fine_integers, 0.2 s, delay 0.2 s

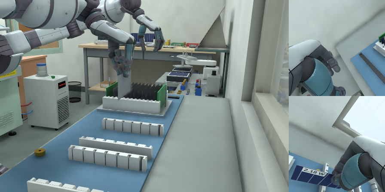R 749 -131 197, 10 -7 -99, 92 -38 11, 0, tips 21 49 153, 26 64 155, 9 54 81. L 799 390 225, -1 0 -100, -97 26 1, 41, tips 22 -27 153, 30 -89 155, 6 -88 155. Base. Camera 885 -949 351, -8 96 -27, 100 9 2
74851,-13109,19655,25193,16864,633,0,2115,4852,15316,2579,6356,15485,866,5428,8071,79855,39018,22522,19091,-24908,-92,4075,2172,-2740,15319,2982,-8862,15483,581,-8849,15456,0,0,0

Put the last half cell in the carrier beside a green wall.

71530,-2931,19787,25059,16776,363,0,2226,5918,14996,2651,5491,15205,866,5530,7900,79868,39013,22537,19091,-24910,-77,4114,2154,-2673,15320,2984,-8855,15485,584,-8929,15459,19,-9,-2
